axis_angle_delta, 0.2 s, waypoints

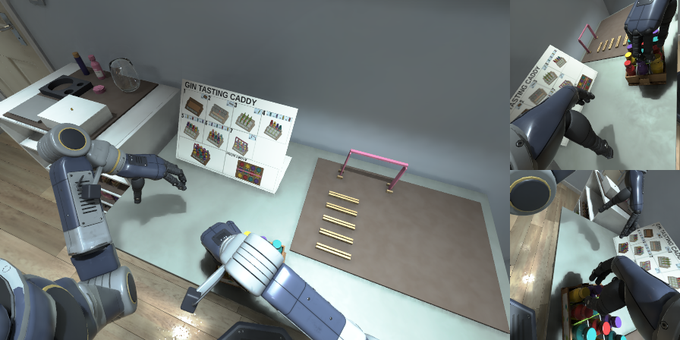R 295 115 143, 2 -1 -100, 69 72 0, 30, tips 15 24 125, 24 69 126, 6 70 126, -10 41 66, -21 39 59. L 427 300 183, 0 0 -100, -50 87 0, 96, tips 15 12 123, 21 -106 124, 4 -106 125, -13 -107 122, -28 -104 102. Base. Camera 108 11 710, 63 8 -78, 12 -99 0

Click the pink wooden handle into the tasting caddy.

right position: 0.9 -1.0 2.6; rotation: -0.04 0.04 -1.00 1.5; gripper: 3.0; thumb: 0.0 0.0 0.0; index: 0.0 0.0 0.0; middle: 0.0 0.0 0.0; ring: 0.0 0.0 0.0; little: 0.0 0.0 0.0
left position: 0.0 0.0 0.0
base: 0.0 0.0 0.0
